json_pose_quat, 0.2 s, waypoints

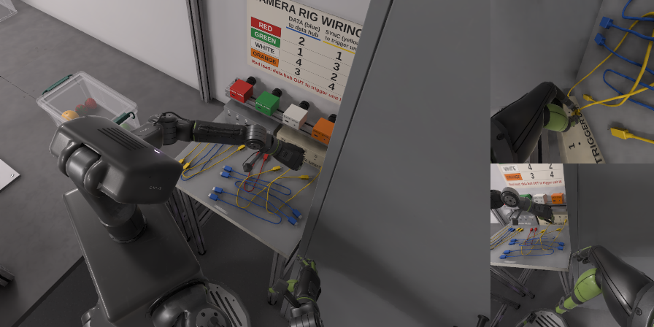R 312 -145 135, -14 61 -78, 98 22 -1, 96, tips 15 -12 123, 21 106 124, 4 106 125, -13 107 122, -28 104 102. L 595 174 66, 57 19 -79, -32 95 0, 0, tips 14 -36 125, 17 -57 127, 6 -45 63, -10 -42 57, -22 -41 51. Base. Camera 61 -356 1085, 30 50 -81, 85 -53 -1
{"right": {"position": [0.312, -0.145, 0.135], "rotation": [0.261, -0.591, -0.735, -0.206], "gripper": 0.096, "thumb": [0.015, -0.012, 0.123], "index": [0.021, 0.106, 0.124], "middle": [0.004, 0.106, 0.125], "ring": [-0.013, 0.107, 0.122], "little": [-0.028, 0.104, 0.102]}, "left": {"position": [0.595, 0.174, 0.066], "rotation": [0.316, -0.154, 0.935, 0.052], "gripper": 0.000, "thumb": [0.014, -0.036, 0.125], "index": [0.017, -0.057, 0.127], "middle": [0.006, -0.045, 0.063], "ring": [-0.010, -0.042, 0.057], "little": [-0.022, -0.041, 0.051]}, "base": [0.000, 0.000, 0.000]}

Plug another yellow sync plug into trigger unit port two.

{"left": {"position": [0.610, 0.179, 0.057], "rotation": [0.318, -0.178, 0.929, 0.062], "thumb": [0.017, -0.057, 0.117], "index": [0.020, -0.036, 0.119], "ring": [-0.011, -0.042, 0.057], "little": [-0.022, -0.042, 0.050]}}
